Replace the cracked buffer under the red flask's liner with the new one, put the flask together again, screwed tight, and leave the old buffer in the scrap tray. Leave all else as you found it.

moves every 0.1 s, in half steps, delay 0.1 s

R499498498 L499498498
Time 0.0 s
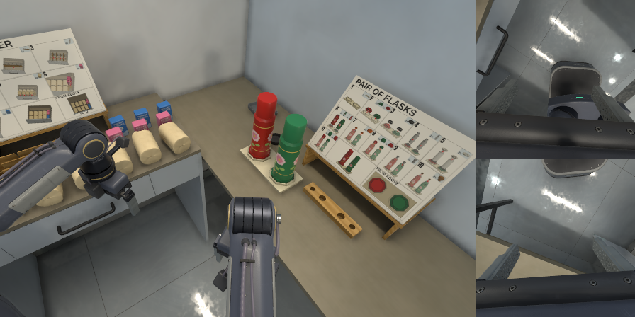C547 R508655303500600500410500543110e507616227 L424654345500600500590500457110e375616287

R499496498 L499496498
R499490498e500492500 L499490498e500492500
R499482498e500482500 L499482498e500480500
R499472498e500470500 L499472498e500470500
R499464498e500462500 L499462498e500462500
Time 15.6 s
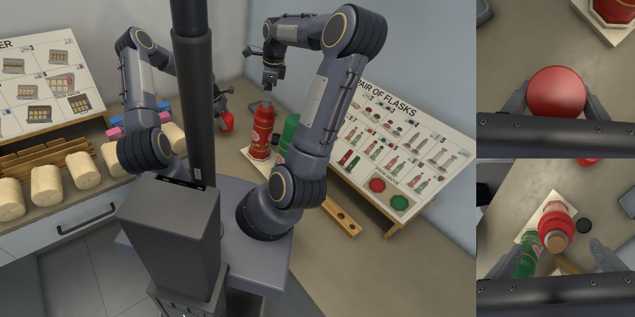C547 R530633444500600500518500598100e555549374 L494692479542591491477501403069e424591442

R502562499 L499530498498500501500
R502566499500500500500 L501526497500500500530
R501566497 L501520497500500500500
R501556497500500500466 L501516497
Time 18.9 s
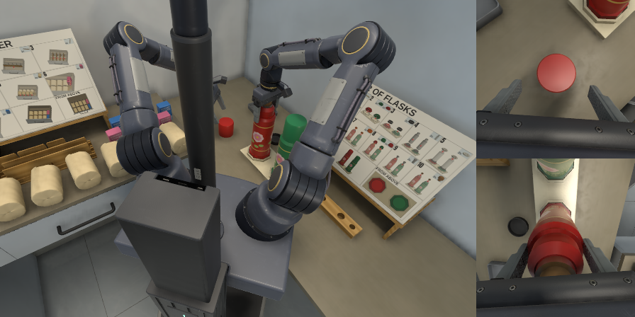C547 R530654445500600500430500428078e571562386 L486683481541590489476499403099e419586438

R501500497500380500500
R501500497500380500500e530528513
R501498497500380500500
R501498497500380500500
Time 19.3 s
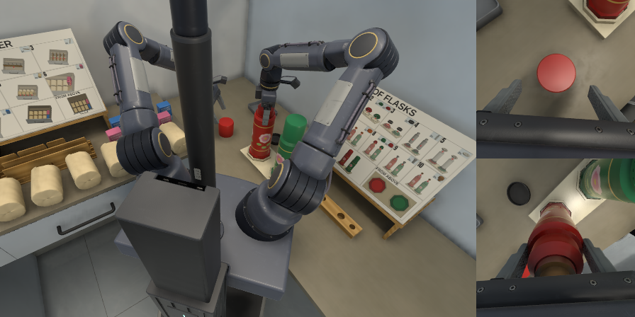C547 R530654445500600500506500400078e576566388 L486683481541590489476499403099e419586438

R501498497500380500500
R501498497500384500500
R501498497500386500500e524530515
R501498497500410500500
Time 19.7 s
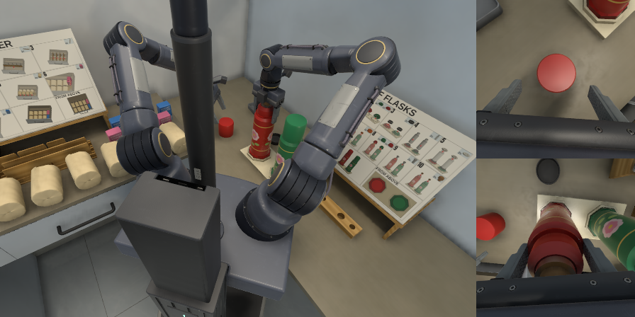C547 R530654445500600500578500438078e581571390 L487683481541590489476499403099e419586438

R501498497500436500514
R499498498500468500500
R499498498499488498500
hold
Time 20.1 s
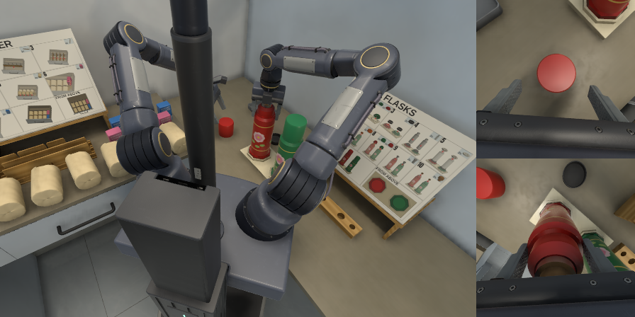C547 R530654445500600500598500482078e585574391 L487683481541591489476499403099e419586438

hold
hold
R501500497501508502500
R501500497502550499500
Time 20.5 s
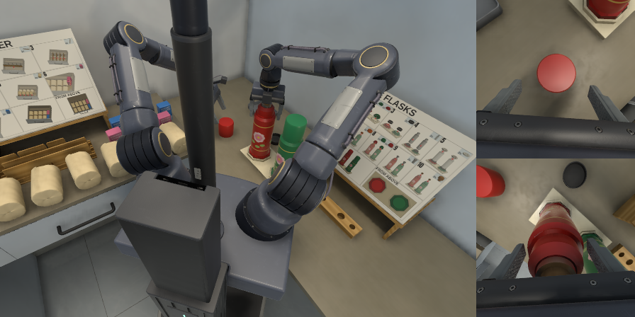C547 R530654445500600499598499482092e584574392 L487683481541591489476499403099e419586438

R501498497502596499500
R497496497500622500500e478476491
R499498498500626500500
R501500497500626500500
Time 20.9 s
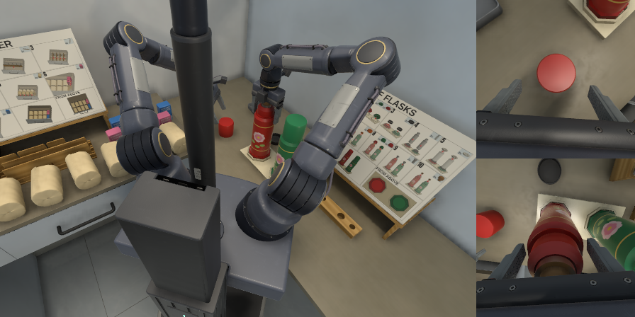C547 R530654444500600499566499425092e581570390 L486683481541591489476499403099e419586438

R501498497502626499500
R499498498502628499500
R499498498500628500500
R501498497500626500500e477484495
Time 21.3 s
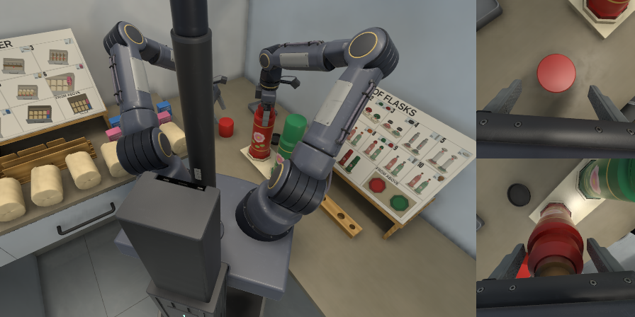C547 R530654445500600500483500401092e575565388 L487683481541591489476499403099e419586438

R501498497500626500500
R499498498500628500500
R499498498502626499500
R499500498502626499500
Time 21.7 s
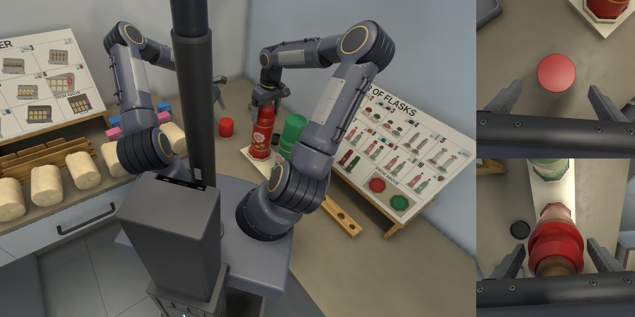C547 R530654445500600499412500452092e570561386 L487683481541591489476499403099e419586438

R501500497500628500500
R501498497501628502500
R501498497500628500500e477488495
R499498496500626500500
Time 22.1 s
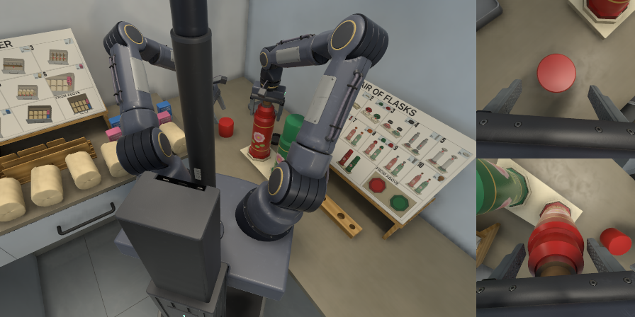C547 R530654445500600500408500539092e564557384 L486683481541591489476499403099e419586438

R499500498500626500500
R499498498502628499500
R501498497502622499500
R501498497500604500500
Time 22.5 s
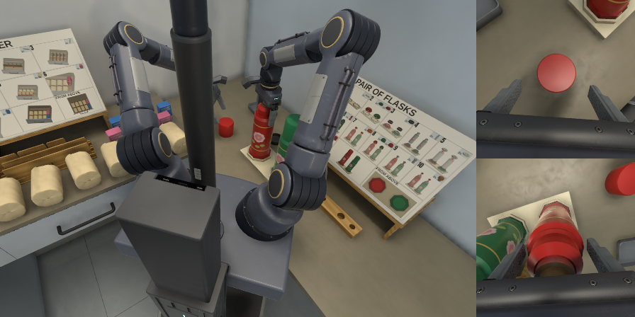C547 R530654445500600500472500596092e558555383 L486683481541590489476499403099e419586438

R501500497500576500474
R499500498500540500500
hold
R501498497
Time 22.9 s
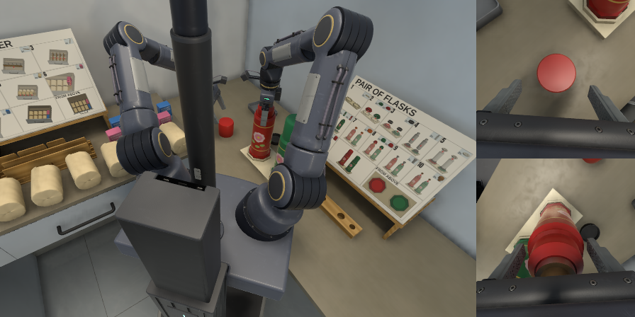C547 R530654445500600499518501598088e553553382 L486683481541590489476499403099e419586438

hold
hold
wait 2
R501498497500450500500
R501498497500400500500
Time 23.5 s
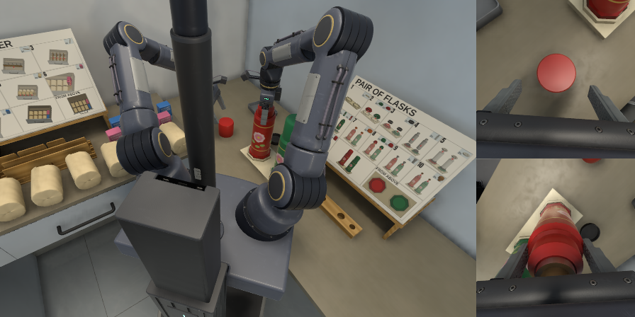C547 R530654445500600499516500599078e553553382 L486683481541590489476499403099e419586438

R501498497500374500500e539514508
R501498497500372500500
R501498497500374500500
R501498497500370500500
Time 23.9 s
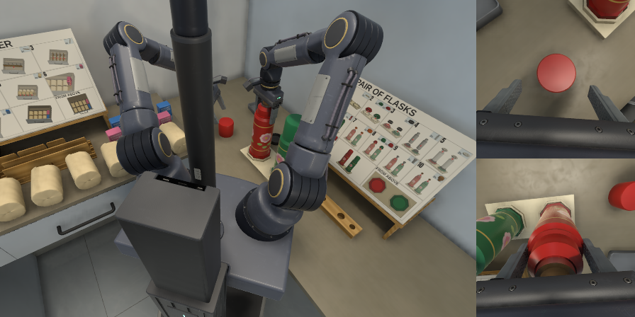C547 R530654444500600500434500575078e560555383 L486683481541590489476499403099e419586438

R501498497500374500500
R501498497500376500500
R501498497500372500500
R499498498500372500500
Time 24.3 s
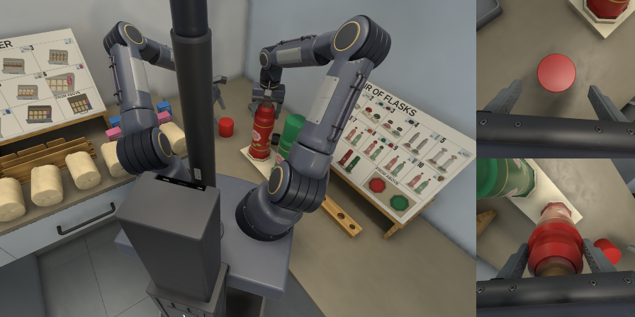C547 R530654444500600500400500495078e565558384 L486683481541590489476499403099e419586438

R499498498500374500500e532524514
R499498498498374501500
R501498497498370501500
R501498497500372500500
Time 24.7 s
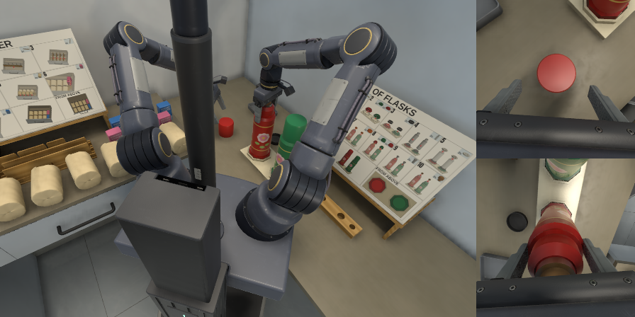C547 R530653445500600500441500419078e572562386 L487683481541591489476499403099e419586438

R501498496500372500500
R499498498500372500500
R499498498499374498500e529530516
R499498498499372498500
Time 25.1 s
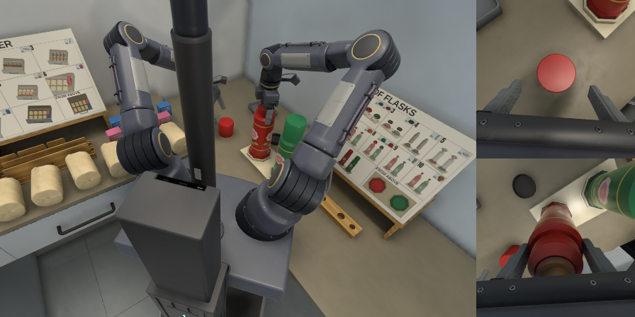C547 R530653445500600500527500404078e577566388 L487683481541590489476499403099e419586438

R501498497500372500500
R501498497500374500500
R501498497499398498500
R501498497499426498514
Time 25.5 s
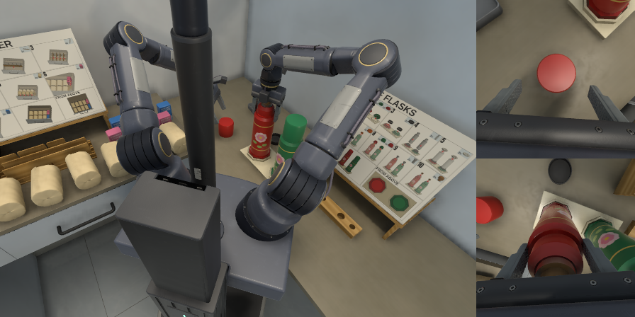C547 R530653445500600500591500459078e583572390 L487683481541591489476499403099e419586438

R501498497499460498500
R501498497500484500500
hold
R501500496500508500500
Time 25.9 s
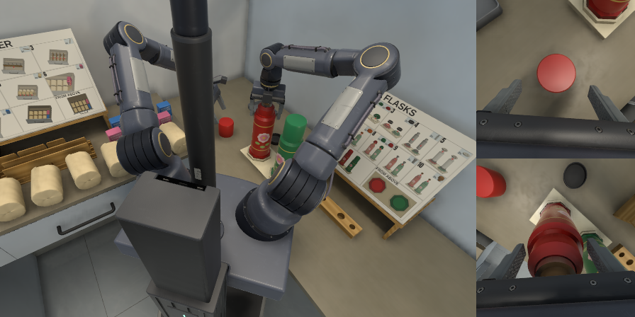C547 R530653445500600500599500483092e584574391 L487683481541591489476499403099e419586438

R501500496499550498500e492494501
R499498498499596498500
R499498498502622499500
R499498498502626499500
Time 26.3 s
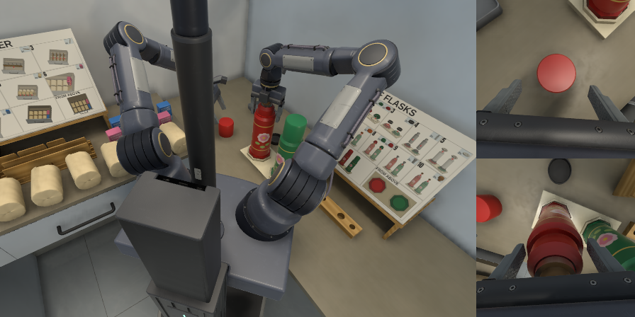C547 R530653445500600499582499443092e583572391 L487683481541591489476499403099e419586438

R499498498500630500500
R500498500500626500500e477480493
R501498497502626499500
R501500497502628499500
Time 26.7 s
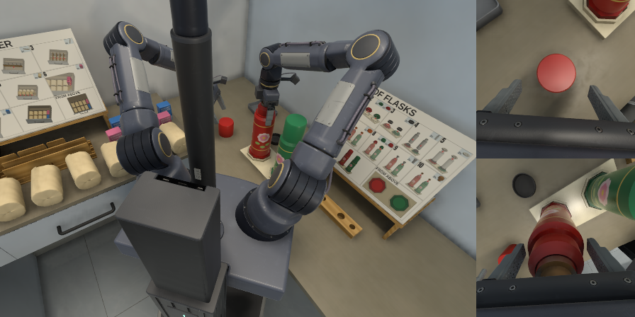C547 R530653445500600499506499400092e577566388 L486683481541591489476499403099e419586438

R499498498500628500500
R499498498500628500500
R501498497500626500500
R501498497500628500500e477484495
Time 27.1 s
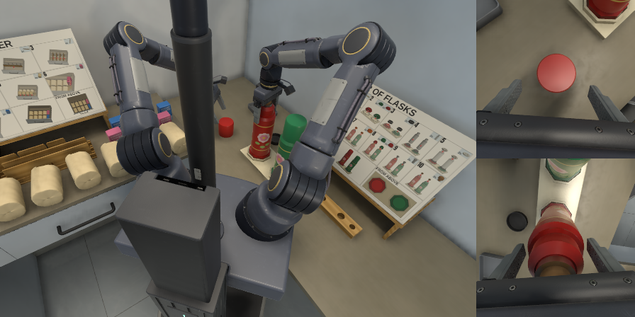C547 R530653445501600500425500434092e571562386 L487683481541591489476499403099e419586438

R499500498500626500500
R501498497502626499500
R499498498502626499500
R501498496500626500500
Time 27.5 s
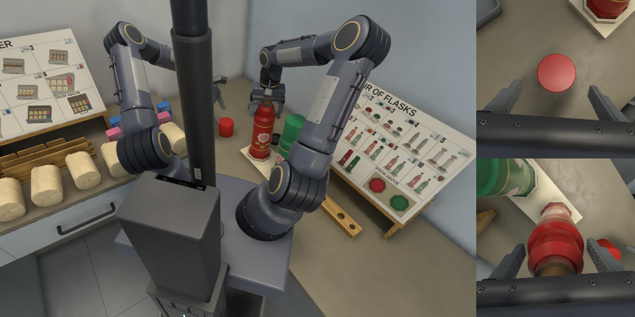C547 R530653445500600500401500517092e565558385 L487683481541591489476499403099e419586438

R499500498500628500500
R501498497500628500500e475490496
R499498498502628499500
R501498497502622499500
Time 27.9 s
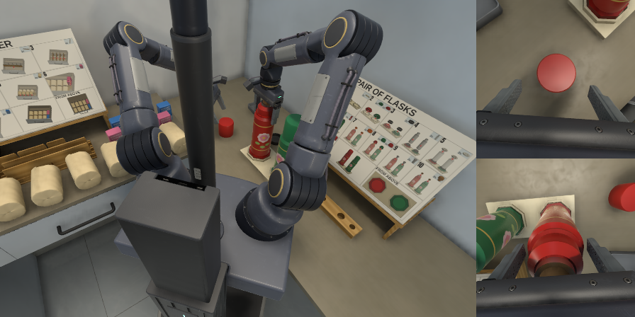C547 R530653445500600499452501588092e559555383 L486683481541590489476499403099e419586438

R499498498502602499500
R501498497500574500474
R501500497500540500500
R501500497
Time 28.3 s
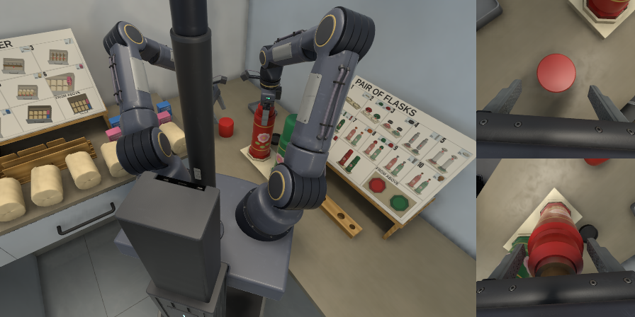C547 R530653445500600499516501599092e554553382 L486683481541590489476499403099e419586438

hold
hold
hold
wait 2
R501498497500450500500
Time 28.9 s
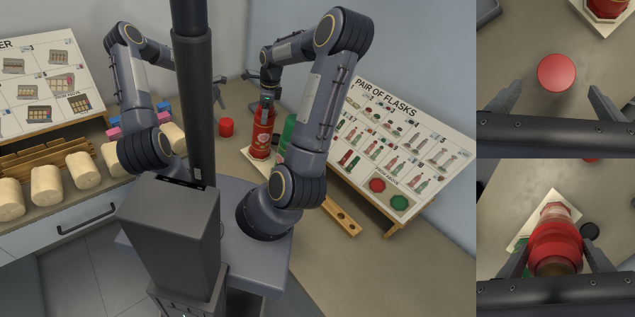C547 R530653445500600500518500598078e554553382 L486683481541590489476499403099e419586438

R501498497500400500500
R501498497501372502500
R501498497500374500500e537516509
R499498498500372500500
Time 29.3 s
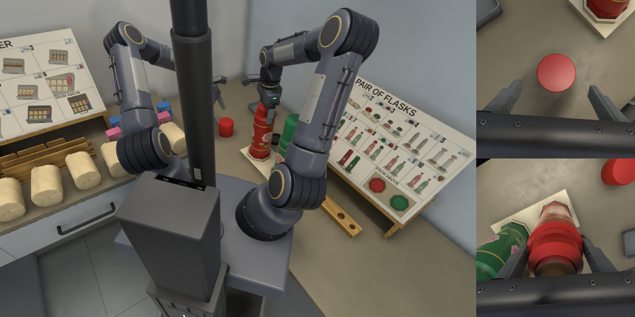C547 R530653445500600500464500593078e558554382 L486683481541590489476499403099e419586438

R499498498498374501500
R501498497498370501500
R501498497500372500500
R501498497500372500500
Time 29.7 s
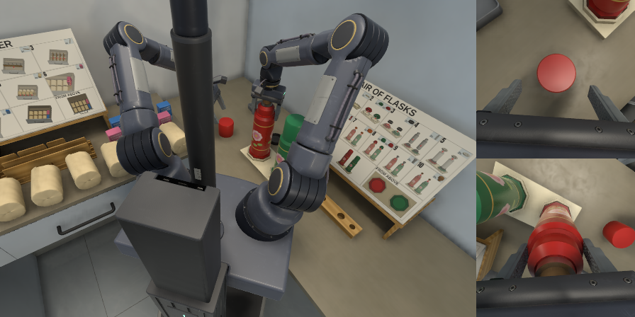C547 R530653445500600500404500529078e564557384 L487683481541590489476499403099e419586438

R499498498500372500500
R501498497500372500500e532522512
R501498497500374500500
R501498497500372500500
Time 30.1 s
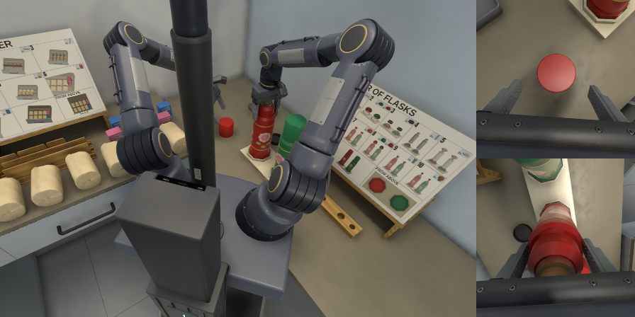C547 R530653445500600500417500444078e570561385 L486683481541590489476499403099e419586438

R499498498500372500500
R499498498500374500500
R501498497500374500500e530528515
R501498497500374500500
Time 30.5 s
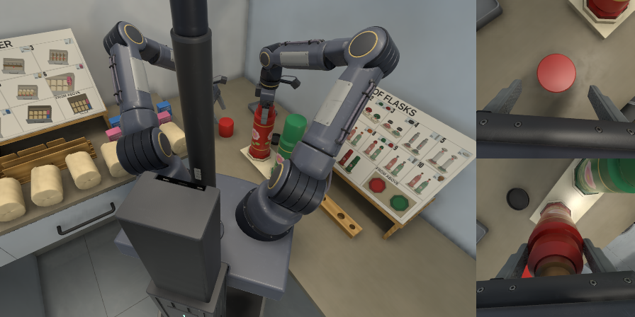C547 R530653445500600500494500400078e576565387 L487683481541590489476499403099e419586438

R501498497500370500500
R499498496499370498500
R499498496499378498500
R501498497497398499500e522530514
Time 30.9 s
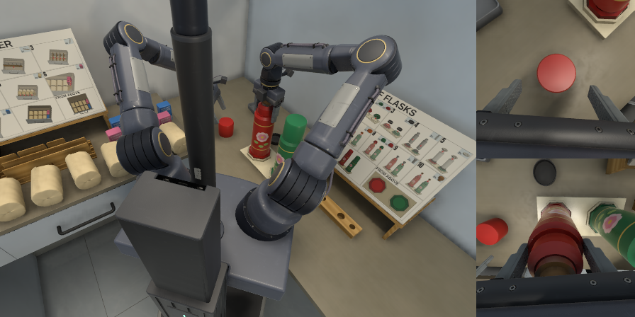C547 R530652445500600500574500432078e581570389 L487683481541590489476499403099e419586438

R501498497498424501514
R501498497500460500500
R501500496499484498500
hold
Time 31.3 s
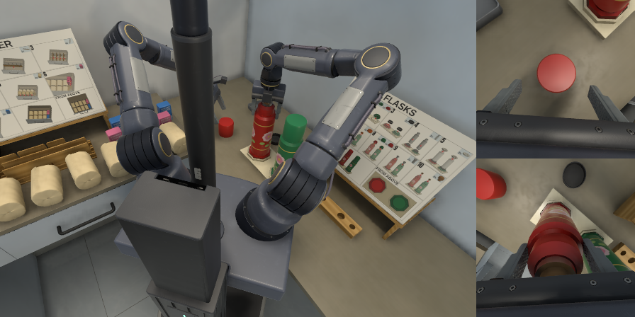C547 R530652445499600500598501482078e585574391 L487683481541591489476499403099e419586438

hold
R500498500
R499498498500508500500
R499498498500550500500
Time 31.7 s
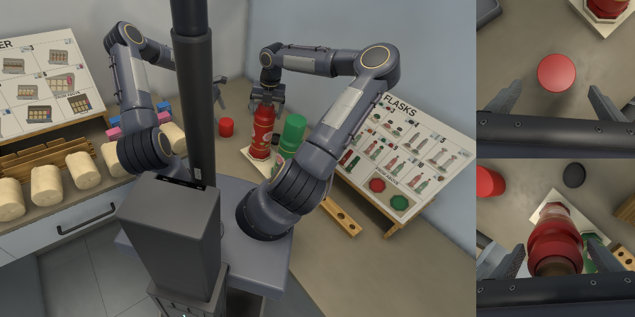C547 R530652445500600500598500483092e584574391 L487683481541591489476499403099e419586438

R501498497502596499500
R501498497502622499500
R499498498501628502500e478476491
R499498498501626502500
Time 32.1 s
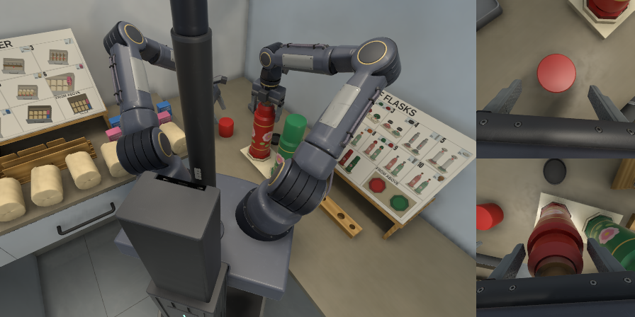C547 R530652445501600500574499433092e581570390 L487683481541591489476499403099e419586438

R501498497500626500500
R499498498499628498500
R499498498500630500500
R499498498502630499500e477482493
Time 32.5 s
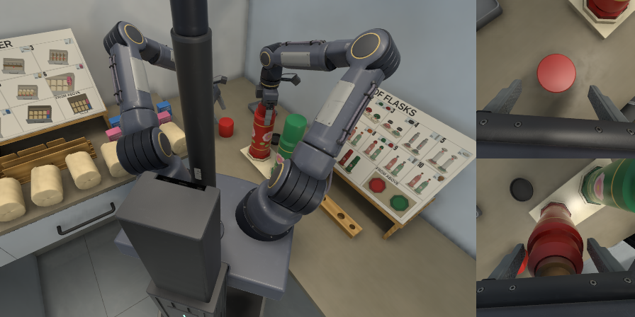C547 R530652445500600499495499400092e576565387 L487683481541591489476499403099e419586438

R501500496500628500500
R501500497500628500500
R501498497500626500500
R499498498502626499500
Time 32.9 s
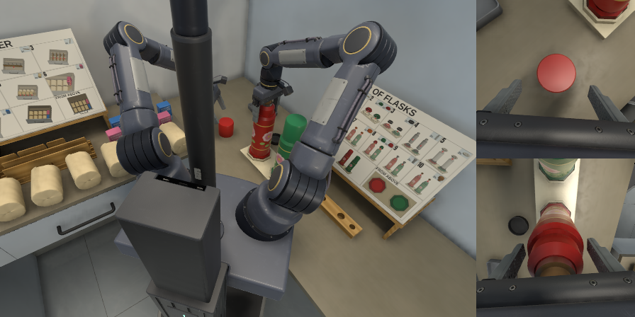C547 R530653445500600499418500443092e570561386 L487683481541591489476499403099e419586438

R499498498500626500500
R499498498500626500500
R501498497500628500500
R501498497500628500500e475490496
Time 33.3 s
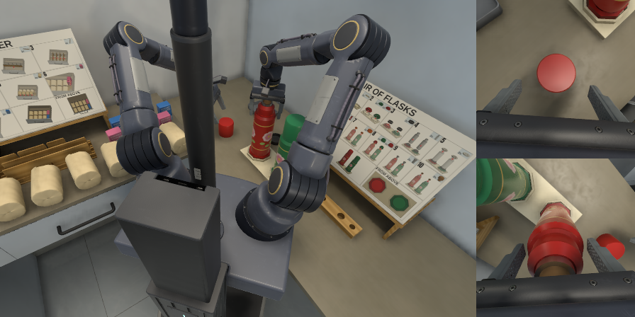C547 R530652445500600499404500528092e564557384 L487683481541591489476499403099e419586438

R501500497502628499500
R501500497502628499500
R499498498500622500500
R499498498500602500500
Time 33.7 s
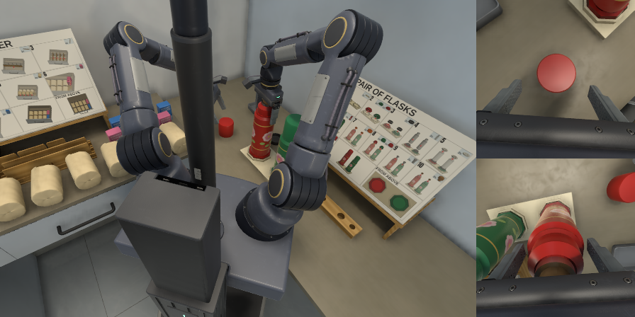C547 R530653445500600500462500592092e558554382 L487683481541590489476499403099e419586438

R499498498500576500474
R501498497502540499500
hold
hold
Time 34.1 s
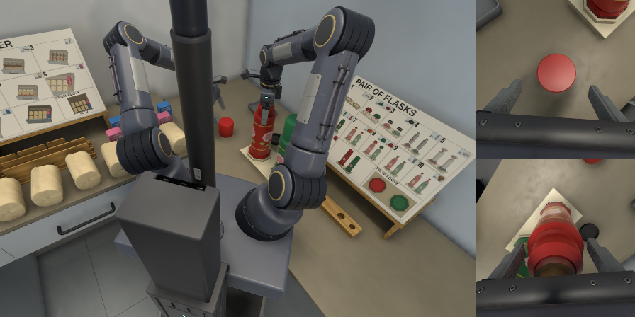C547 R530652445500600500517500599092e554553382 L486683481541590489476499403099e419586438

hold
hold
hold
hold
R501498497500454500500 L507482489499502496500
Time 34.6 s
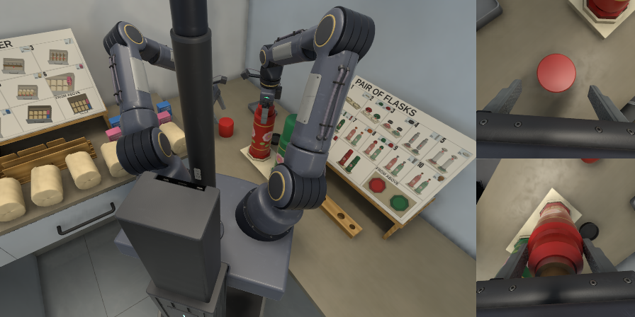C547 R530652445500600500518500598078e554553381 L486683481541590489476499403099e419586438

R501496497500406500500 L516466480497506491500
R501496497498382501500e535514509 L534452463496510482500
R501494497498382501500 L550450447493514475490
R501494497498380501500 L555442439490516472500
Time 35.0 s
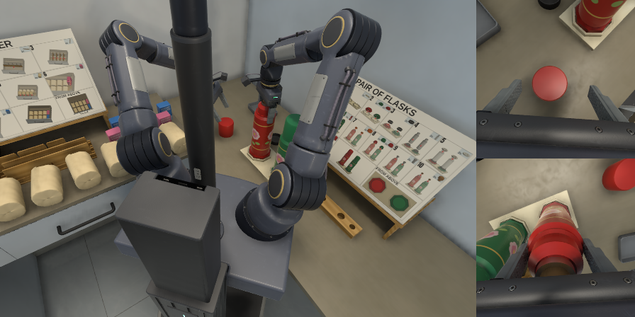C547 R530652445500600500458500591078e558554382 L491676476548586485472500404099e417585437

R501492496500380500500 L551434440490516470500
R501492496499382498500 L546428444488516470500
R499494498499382498500 L543424445488516470500
R501494497499380498500 L538422449487514473500
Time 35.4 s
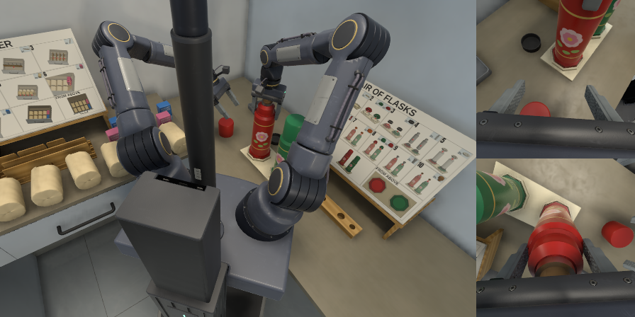C547 R530652444500600500404500528078e564556383 L501663465562573473461499408089e412585435

R501494497500384500500e531518511 L531428456488512477500
R501496497500382500500 L524442464491510480500
R501496497500380500500 L515460476493508486500
R499496498500382500500 L506482487
